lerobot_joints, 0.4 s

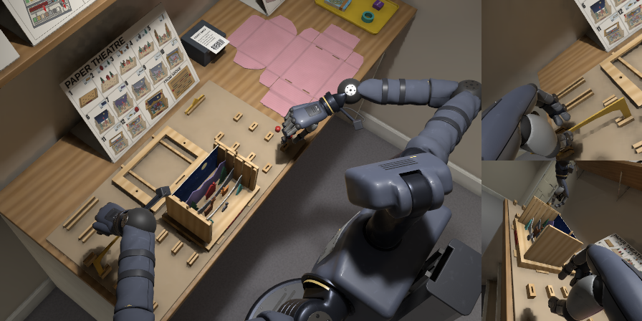R joints 107 97 -122 124 135 -34 -67, 400 -261 946, 20 37 -91, 44 79 42, 17, tips 14 24 124, 15 69 126, 6 43 74, -10 40 66, -21 39 60. L joints 114 55 -119 109 67 -57 64, 578 257 980, 0 -1 -100, -100 -2 0, 14, tips 15 -32 124, 23 -62 125, 6 -62 125, -10 -41 66, -21 -39 60. Torso joints 661. Base. Camera 83 539 2194, 27 -45 -85, -80 -60 7
{"right_j1.pos": 106.9, "right_j2.pos": 96.6, "right_j3.pos": -122.3, "right_j4.pos": 124.5, "right_j5.pos": 135.4, "right_j6.pos": -33.5, "right_j7.pos": -66.8, "right_grip.pos": 18, "right_thumb_x.pos": 14.5, "right_thumb_y.pos": 24.1, "right_thumb_z.pos": 124.5, "right_index_x.pos": 14.8, "right_index_y.pos": 69.3, "right_index_z.pos": 125.7, "right_middle_x.pos": 6.3, "right_middle_y.pos": 43.4, "right_middle_z.pos": 74.0, "right_ring_x.pos": -9.7, "right_ring_y.pos": 40.2, "right_ring_z.pos": 65.7, "right_little_x.pos": -21.5, "right_little_y.pos": 39.1, "right_little_z.pos": 59.7, "left_j1.pos": 114.4, "left_j2.pos": 55.5, "left_j3.pos": -118.8, "left_j4.pos": 108.7, "left_j5.pos": 67.4, "left_j6.pos": -56.6, "left_j7.pos": 63.6, "left_grip.pos": 15, "left_thumb_x.pos": 15.1, "left_thumb_y.pos": -32.4, "left_thumb_z.pos": 124.1, "left_index_x.pos": 23.5, "left_index_y.pos": -61.7, "left_index_z.pos": 125.0, "left_middle_x.pos": 6.3, "left_middle_y.pos": -61.7, "left_middle_z.pos": 125.3, "left_ring_x.pos": -9.6, "left_ring_y.pos": -40.5, "left_ring_z.pos": 65.9, "left_little_x.pos": -21.3, "left_little_y.pos": -38.8, "left_little_z.pos": 59.8, "t1.pos": 661.4, "forward.pos": 0.0, "left.pos": 0.0, "turn_left.pos": 0.0}

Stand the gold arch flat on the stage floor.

{"right_j1.pos": 106.9, "right_j2.pos": 96.6, "right_j3.pos": -122.3, "right_j4.pos": 124.5, "right_j5.pos": 135.3, "right_j6.pos": -33.5, "right_j7.pos": -66.8, "right_grip.pos": 18, "right_thumb_x.pos": 14.6, "right_thumb_y.pos": 23.9, "right_thumb_z.pos": 124.5, "right_index_x.pos": 14.7, "right_index_y.pos": 69.6, "right_index_z.pos": 125.7, "right_middle_x.pos": 6.3, "right_middle_y.pos": 43.2, "right_middle_z.pos": 74.0, "right_ring_x.pos": -9.9, "right_ring_y.pos": 40.3, "right_ring_z.pos": 65.4, "right_little_x.pos": -21.3, "right_little_y.pos": 39.1, "right_little_z.pos": 59.7, "left_j1.pos": 114.3, "left_j2.pos": 55.6, "left_j3.pos": -118.8, "left_j4.pos": 108.6, "left_j5.pos": 67.1, "left_j6.pos": -56.4, "left_j7.pos": 63.5, "left_grip.pos": 15, "left_thumb_x.pos": 15.1, "left_thumb_y.pos": -32.2, "left_thumb_z.pos": 124.1, "left_index_x.pos": 23.5, "left_index_y.pos": -61.7, "left_index_z.pos": 125.0, "left_middle_x.pos": 6.2, "left_middle_y.pos": -61.7, "left_middle_z.pos": 125.3, "left_ring_x.pos": -9.7, "left_ring_y.pos": -40.6, "left_ring_z.pos": 65.9, "left_little_x.pos": -21.2, "left_little_y.pos": -38.7, "left_little_z.pos": 59.9, "t1.pos": 661.5, "forward.pos": 0.1, "left.pos": 0.0, "turn_left.pos": 0.0}
